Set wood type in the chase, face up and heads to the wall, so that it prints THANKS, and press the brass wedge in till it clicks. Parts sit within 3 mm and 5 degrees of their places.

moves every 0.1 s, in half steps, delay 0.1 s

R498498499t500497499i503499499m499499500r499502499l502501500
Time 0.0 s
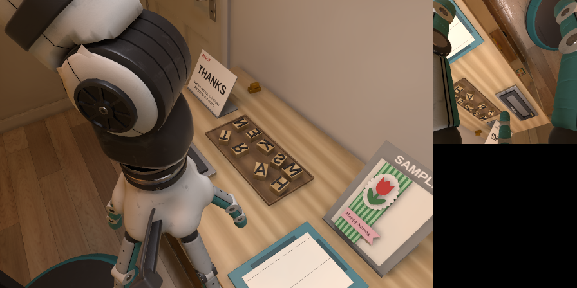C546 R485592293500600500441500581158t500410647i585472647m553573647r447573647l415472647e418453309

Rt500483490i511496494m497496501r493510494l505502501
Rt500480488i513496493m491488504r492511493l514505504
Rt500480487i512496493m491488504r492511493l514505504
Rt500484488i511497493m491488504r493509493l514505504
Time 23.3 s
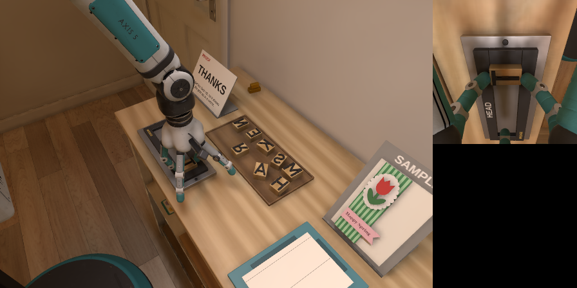C546 R479647372504600499408504538158t500382627i610464631m518523648r431595629l474491651e427498347

Rt500514512m503504500
Rt500513511i493502506l496498500
Rt500509506i492503505m499500500l496498500
Ri492503505
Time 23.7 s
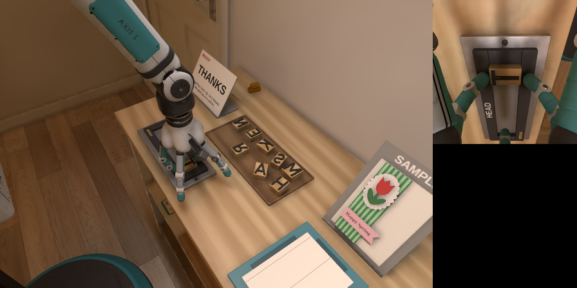C546 R479647372504600498408504538156t500395638i603466636m521527648r431595629l471490651e427498347

Rt500502501i495502503m498498500l498499501
Rl500501501
Rl504502501
Rt500499500l504503501
Rl505503500
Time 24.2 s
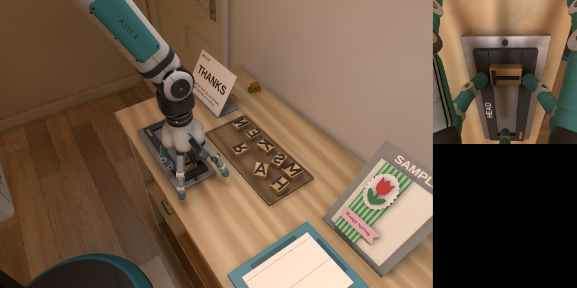C546 R479647372504600498408504538151t500399641i596469641m519526648r431595629l470490651e427498347

Rt500499500l505503499
Rl504503498
R499498497l499500499
R499484497l496498500
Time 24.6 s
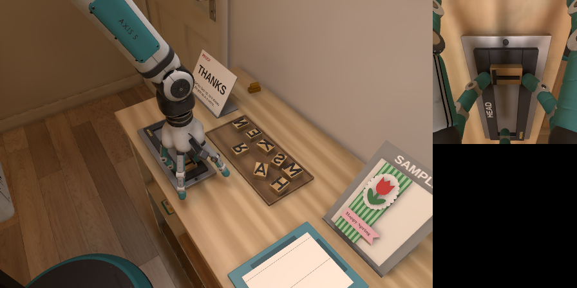C546 R479647372504600499408504538152t500398641i596469641m519525648r431595629l474492651e427498347

R500466500l496497499
R506458505
R516464512501498503500m501501499l496498499
R534480527502488505500m501502499l495499499
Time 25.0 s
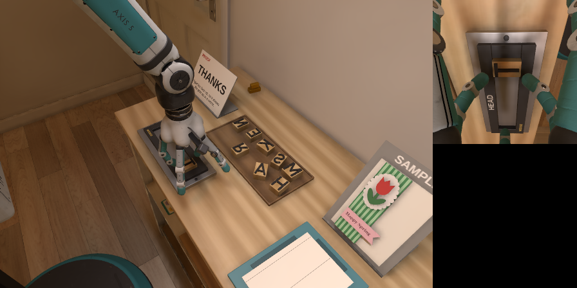C546 R479641372504600498408504538152t500398641i596469641m519525648r431595629l470490650e424496346

R547498537502478505500
R549514541501476503500m501502499l497499499
R543522536502482501500l499500499
R527526523502490501500l500500499
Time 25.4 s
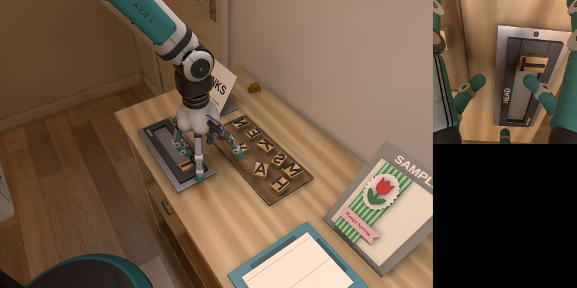C546 R488640380501600499403501526153t500397641i596469641m520527647r431595629l466489649e429500348

R511524510l501500499
R502514501l501500498
hold
hold
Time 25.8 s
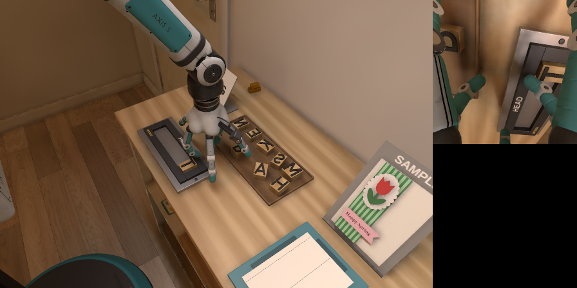C546 R492645383500600500402500522154t500398641i596469641m520528647r431595629l467489648e433505351

hold
hold
B501497500
B505488500
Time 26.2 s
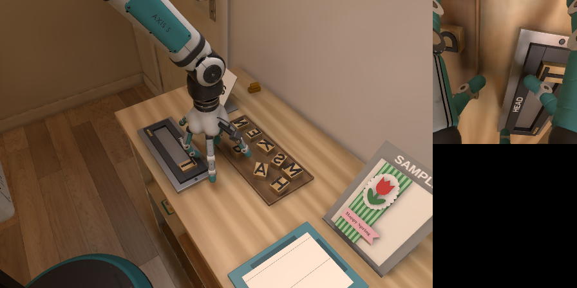C546 R492645383500600500402500522154t500397641i596469641m521528647r431595629l467489647e433505351

B510475500
B516462500
B520452500
B522446500
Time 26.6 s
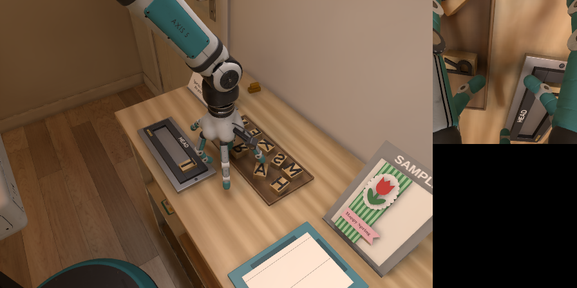C546 R503645376500600500402500522154t500398641i596469641m520528647r431595629l467489647e442505346

B523443500
B523444500
B521449500
B517457500
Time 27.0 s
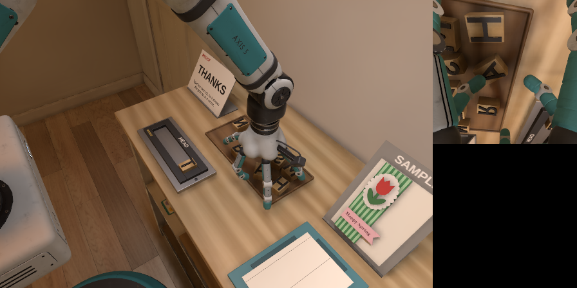C546 R525645363500600500402500522154t500397641i596469641m520528647r431595629l467489647e464505332

B513468500
R495498502500500500500 B508480500
R495498502
hold
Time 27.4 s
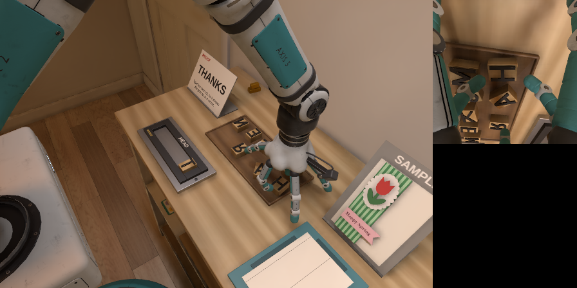C546 R537645356500600500402500522154t500397641i596469641m520528647r431595629l467489647e477505324

hold
hold
hold
hold
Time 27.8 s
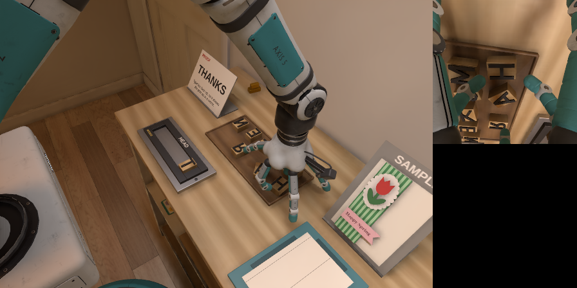C546 R536645356500600500402500522154t500398641i596469641m520528647r431595629l467489647e477505324

hold
hold
R500502500500498500500
R501506503
R499512502
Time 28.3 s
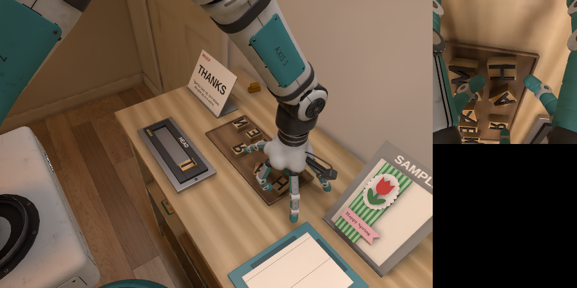C546 R536646356500600500402500521154t500397641i596469641m520528647r431595629l467489647e478506324

R498516499
R499516497
R499510497
Rl497499502
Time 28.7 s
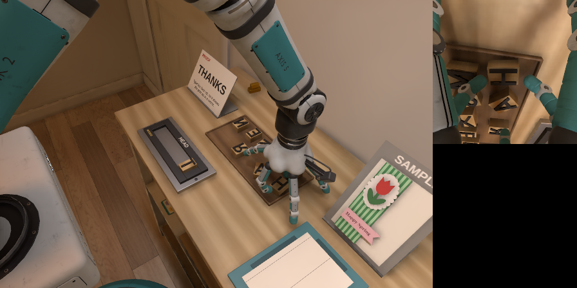C546 R536649357500600500402500521154t500398641i596469641m520528647r431595629l469490646e479507325

hold
hold
hold
Rl501500499
Rm497496501l504501501
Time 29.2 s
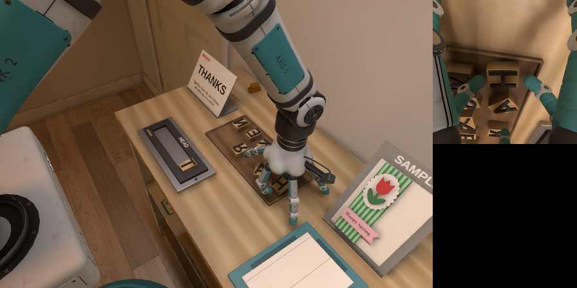C546 R536649357500600500402500521154t500397641i596469641m520528647r431595629l466489647e479508325

hold
Rl504502501
Rm497496501l504502501
Rm497496501l504502501
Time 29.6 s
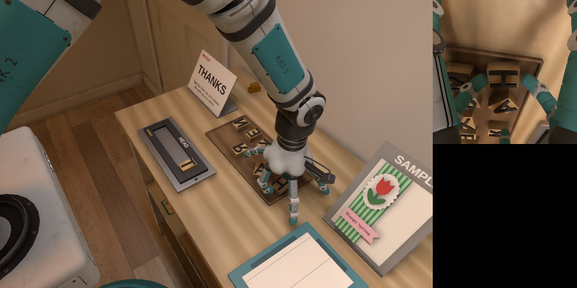C546 R536649357500600500402500521151t500397641i596469641m518524648r431595629l470490648e479508325

Rl504501501
Rm497496501l505501501
Rm497497500
Rm496497500l506502500
Rm495495499l506502499
hold
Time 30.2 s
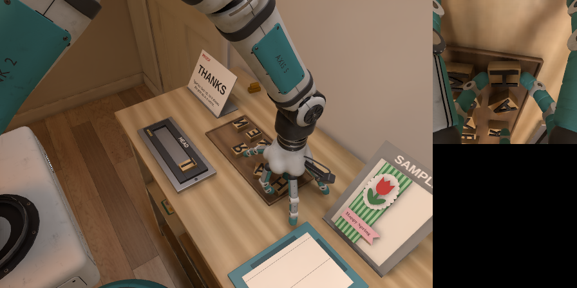C546 R536649357500600500402500521149t500398641i596469641m517522651r431595629l472490651e479508325

hold
R499482497
R498466499
R488456503
R472456507
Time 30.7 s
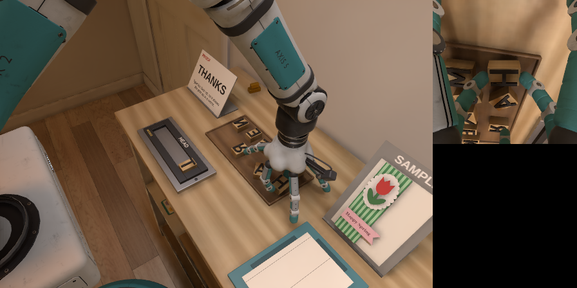C546 R536646357500600500402500521149t500398641i596469641m516522651r431595629l473489651e478506324

R451462515500504500500
R430470522500506500500
R412476527500508500500
R404480530500510500500
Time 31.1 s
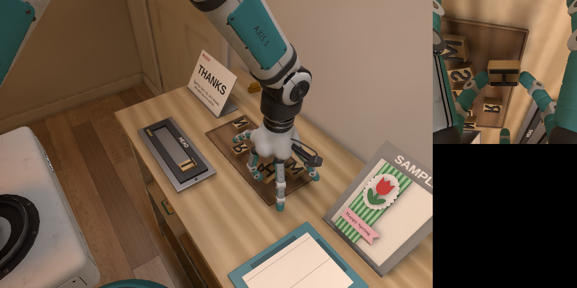C546 R526638360500600500403500523149t500398641i596469641m516522651r431595629l473489651e469499324

R401488531501510503500
R400494530501510503500
R401498531502510501500
R402500529502510501500
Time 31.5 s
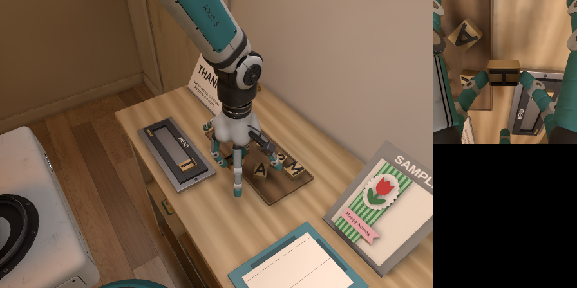C546 R505636367500600500405500530149t500398641i596469641m516522651r431595629l473489651e458492326

R403504527501508503500
R408506527499506502500
R420508524500504500500
R436510519502502501500
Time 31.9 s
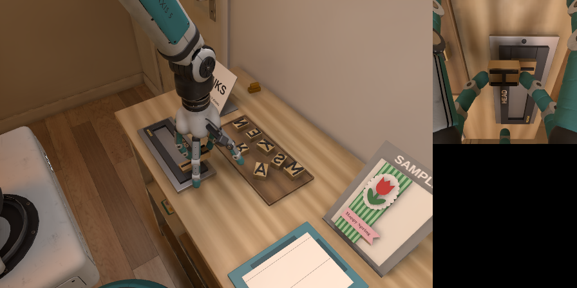C546 R485637374500600500407500536149t500398641i596469641m516522651r431595629l473489651e449490329

R457514511
R473516505
R488510501
hold
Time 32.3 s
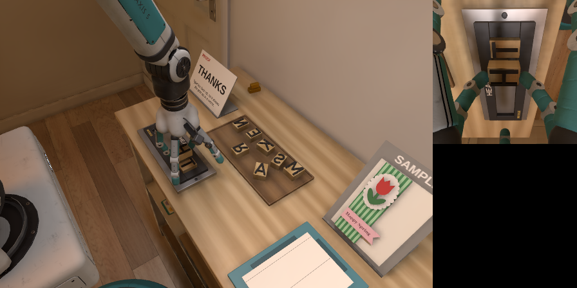C546 R475640377500600500407500537149t500398641i596469641m516522651r431595629l473489651e446490332

hold
hold
hold
R498504499500498500500
R499510502500496500500
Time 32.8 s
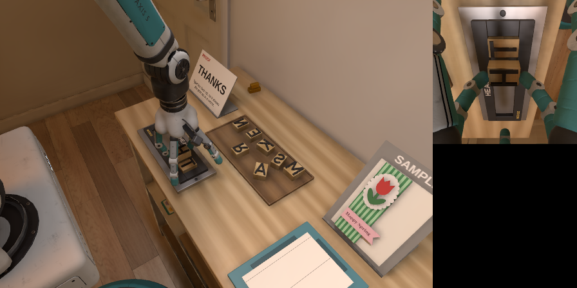C546 R474640378500600501407500537149t500398641i596469641m516522651r431595629l473489651e446490333

R499514502
R500512500
R501512498
R501512498
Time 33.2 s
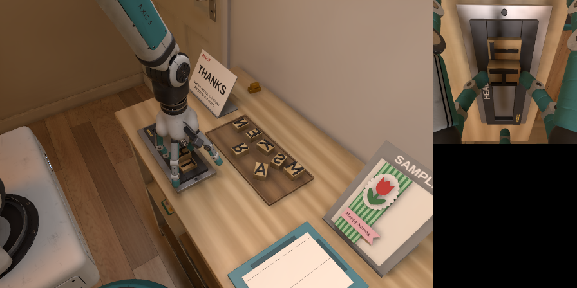C546 R474643378500600500406500535149t500398641i596469641m516522651r431595629l473489651e447492335

R501510498
R499506497
R500506496
R502504496
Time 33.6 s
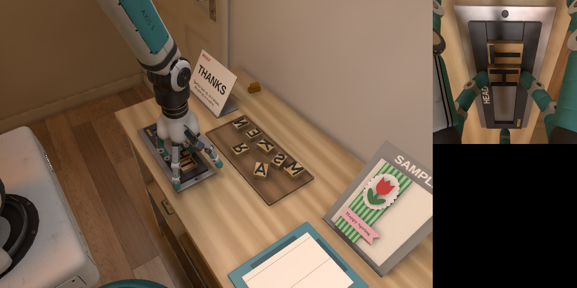C546 R474646378500600500407500535149t500398641i596469641m516522651r431595629l473489651e448493337

R502502496
hold
hold
hold
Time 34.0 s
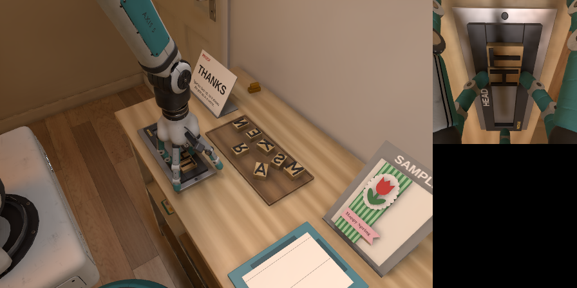C546 R474647378500600500407500535149t500398641i596469641m517522651r431595629l473489651e449494337

hold
Rt500496497i508497495m502502501l495501500
Rt500486490i510497494m503504501l494502500
Rt500485489i509497494m503504500l494503500
Rt500486489i507498495m502504500l495501500
Rt500490490i505498495m502503499l496498499
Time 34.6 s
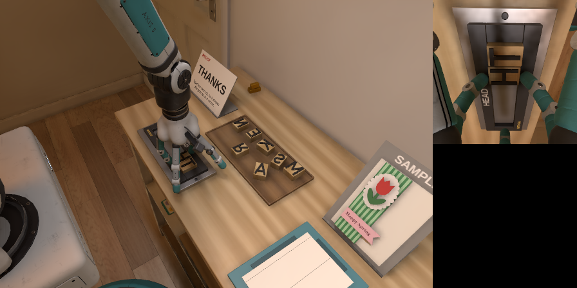C546 R474646378500600501407500535158t500386633i604466636m518524652r431595629l468491651e449494337

Ri505498495m502504499l496496499
Rt500497497i505498495m502504499l496496499
Rt500502501m502504499l497498499
Rm502503499l499499499
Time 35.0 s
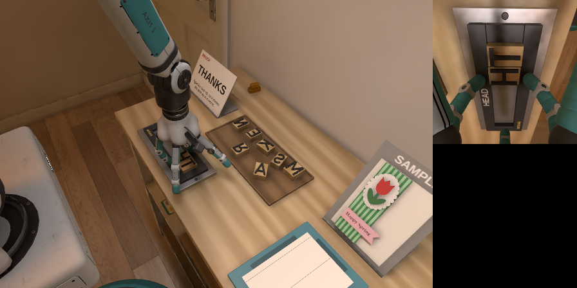C546 R474647378500600501407500535158t500377624i609464631m521528651r431595629l464489650e449494337

Rt500502501l501500498
Rt500502501m501501499l502500498
Rt500502501m500500498l503501498
R499496497m499499498l503501498
R501482498m499498499
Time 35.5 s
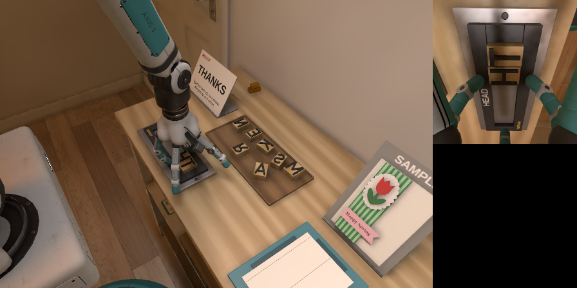C546 R474647378500600501407500535158t500381627i611464629m522531649r431595629l465488648e449494337

R504468497m499498498
R516464494
R533470491500498500500m499499499
R556480489500488500500
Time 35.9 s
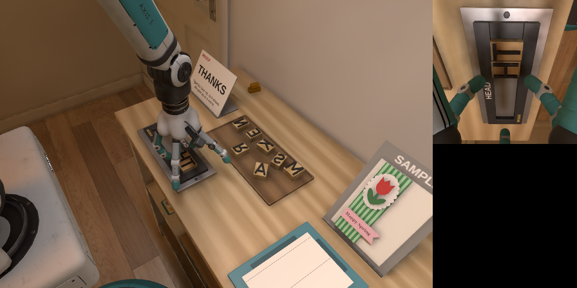C546 R476641378500600501407500536158t500381627i611464629m521528647r431595629l467489647e447491333

R574488488500474500500
R587496483500462500500
R594500482500452500500
R598504480500448500500
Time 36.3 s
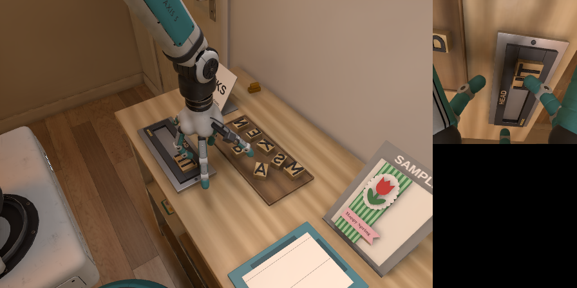C546 R491639376499600501402499519158t500381627i611464629m520528647r431595629l467489647e453492331

R598504480499446497500
R597506481499450497500
R593506482501456498500
R580510485501468498500
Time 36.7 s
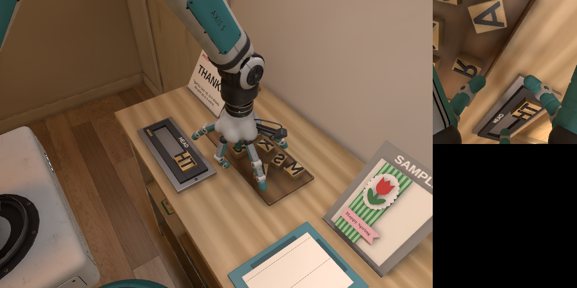C546 R512640372499600500402499480158t500381627i611464629m520528647r431595629l467489647e464498330

R563512488501482498500
R542516491
R523518493
R509512495
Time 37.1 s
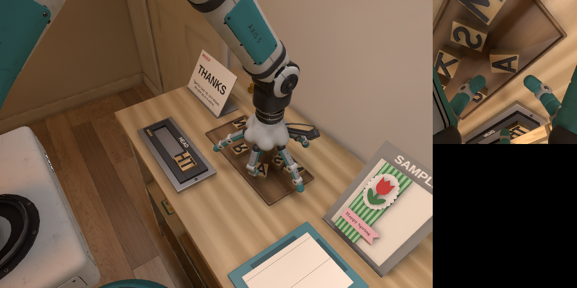C546 R526643369499600500406499465158t500381627i611464629m520528647r431595629l467489647e472504330

hold
hold
hold
R500504500500498500500
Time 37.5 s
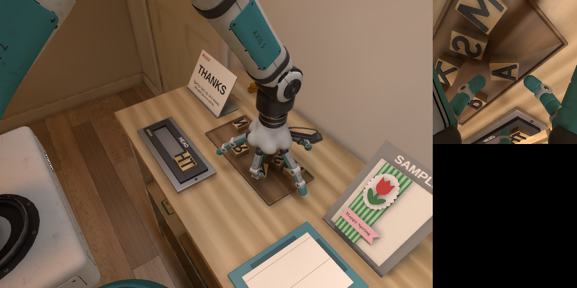C546 R527645369500600500406500465158t500381627i611464629m520528647r431595629l467489647e473505330

R499510502
R500516500500498500500
R500518500
R499514497
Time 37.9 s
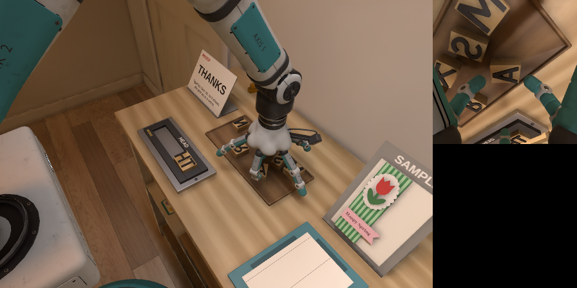C546 R527647369500600500407500464158t500381627i611464629m520528647r431595629l467489647e474506331

R499508497
hold
hold
R499498497
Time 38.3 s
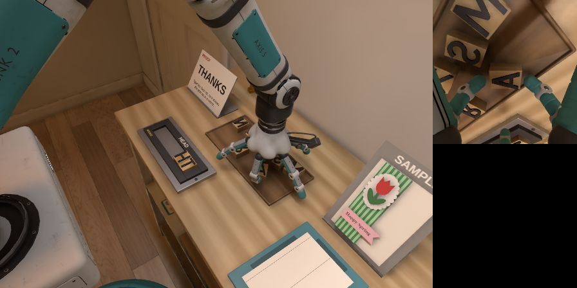C546 R527649369500600500407500464158t500381627i611464629m520528647r431595629l467489647e475508332

hold
Rm497496501l504501501
hold
Rl504501501
Rm497496501l504502501
Rm497496501l504502501
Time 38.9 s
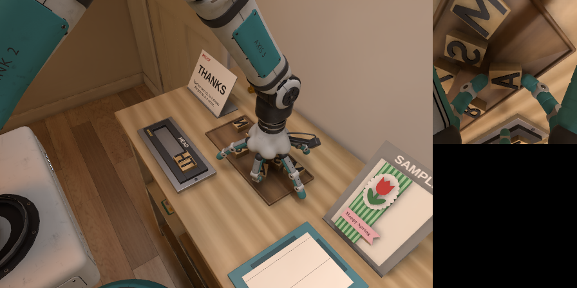C546 R527649369500600500407500464158t500381627i611464629m518525648r431595629l470490648e475508332

Rl504502501
Rm497496501l504501501
Rl504501501
Rl504501500
Rm495495499l506503499
hold
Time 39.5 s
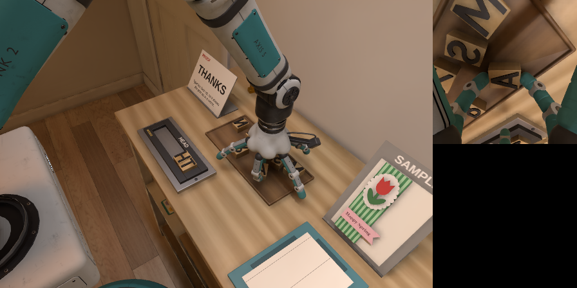C546 R527649369500600500407500464158t500381627i611464629m517522651r431595629l473491651e475508332

Rm495495498
hold
R501496498
R499482497
R496464498
R483456503500504500500
R468458507500510500500
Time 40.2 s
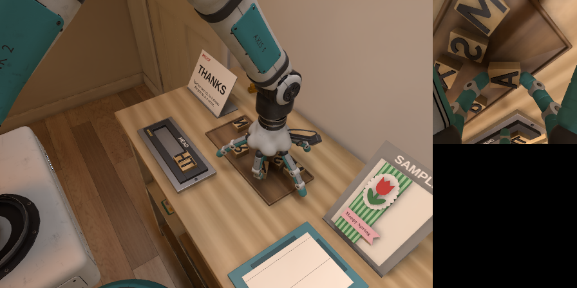C546 R527646369500600500407500464158t500381627i611464629m517522651r431595629l472490651e473505331

R441468512500520500500
R418474519500530500500
R403480523500538500500
R397484527500542500500
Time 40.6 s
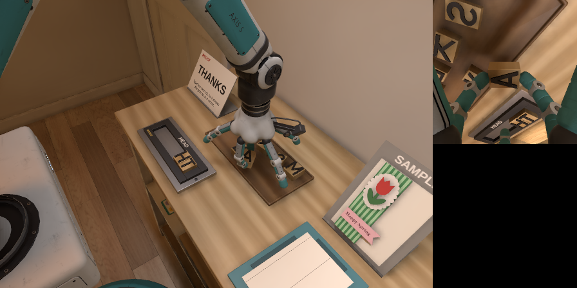C546 R516639372500600500403500478158t500381627i611464629m517522651r431595629l472490651e465498330

R393492525501544503500
R396496524501546503500
R397500522501544503500
R398500520502540501500
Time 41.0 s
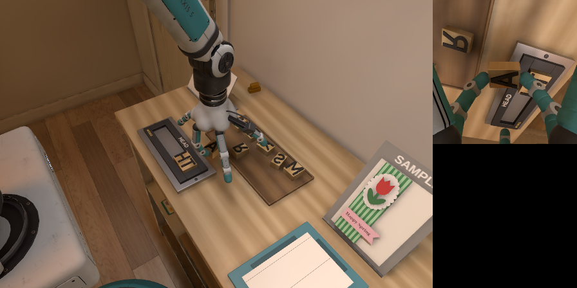C546 R493637378500600500401500510158t500381627i611464629m517522651r431595629l472490651e453493331

R410504517499532502500
R427508514499524502500
R451514510501514503500
R471516504
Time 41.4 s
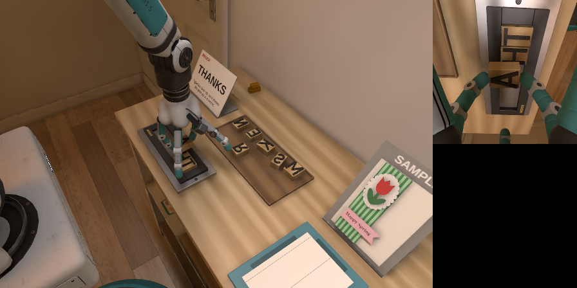C546 R474638383500600500406500534158t500381627i611464629m517522651r431595629l472490651e445491334

R488510501
hold
hold
hold
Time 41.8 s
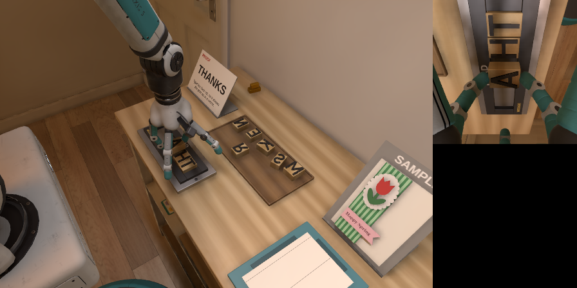C546 R470641384499600501407499536158t500381627i611464629m517522651r431595629l472490651e444492336

hold
hold
R502498496
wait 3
R498502499
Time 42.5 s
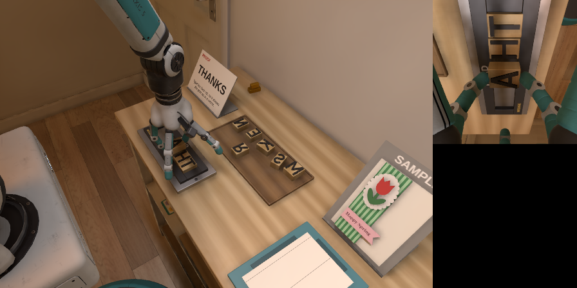C546 R471641384499600501407499536158t500381627i611464629m517522651r431595629l472490651e444492336

R497508501
R498512499
R501512498
R501512498501502498500
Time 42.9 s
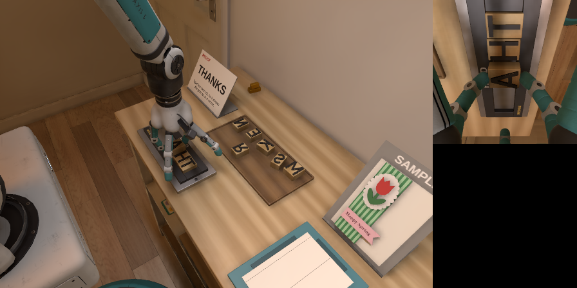C546 R470643384499600500407499536158t500381627i611464629m517522651r431595629l472490651e445493337

R499512497
R499510497500500500500
R501506498
R502504496
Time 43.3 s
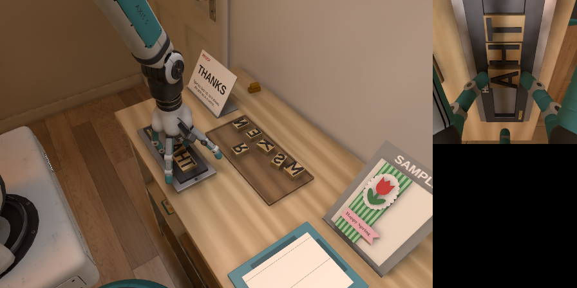C546 R470645384500600500407500537158t500381627i611464629m517522651r431595629l472490651e446494339

R503504495
R503502495
hold
hold
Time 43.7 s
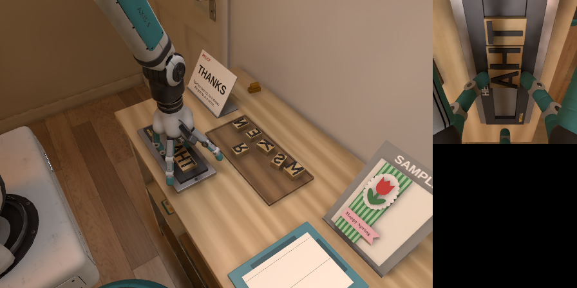C546 R471646384500600500407499537158t500381627i611464629m517522651r431595629l473491651e447495340

Rm502502500r500499500l497499500
Rm503504500r505492507l495498500
Rm503505500l494498500
Rm502503500r506492507l497499500
Rm501502499r506492507l499500499
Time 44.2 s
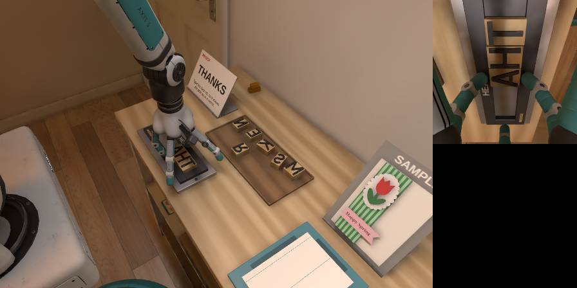C546 R471646384500600501407499537158t500381627i611464629m519526651r435589635l468489651e447495340

Rm502503499r506492506l497500499
Rm502504499r506492506l496499499
Rm502504499r506492505l496499499
Rr507491505
